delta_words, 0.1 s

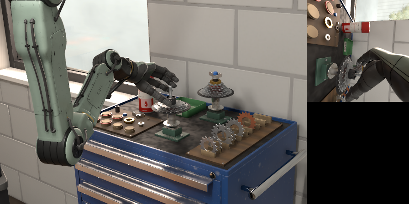R 25 517 1552, 79 62 -3, 10 -8 99, 110, tips 19 -8 149, 27 121 150, 5 121 150, -16 122 145. Base. Camera 656, -2 33 94, 100 5 0

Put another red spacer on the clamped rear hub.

R left 18 up 7 away 2 tipaway 0 close 1t500501500i500500500m500500500r500500500
